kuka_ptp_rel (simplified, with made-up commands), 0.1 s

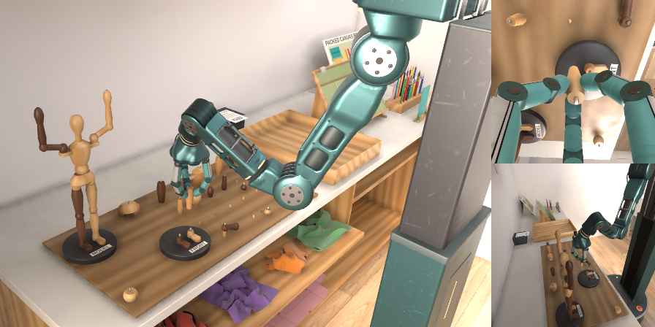R joints -29 16 112 -32 -100 -140, 457 144 145, 1 0 -100, -91 42 -1, 14, tips 0 -13 152, 15 9 152, -13 8 152. Torso joints 704. Base. Camera -341 872 785, 57 -68 -46, -74 -67 6

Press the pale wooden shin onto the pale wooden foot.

PTP_REL {A1 -1.53, A2 -0.95, A3 -0.40, A4 -0.94, A5 0.07, A6 2.33}
GRIP(0.0)
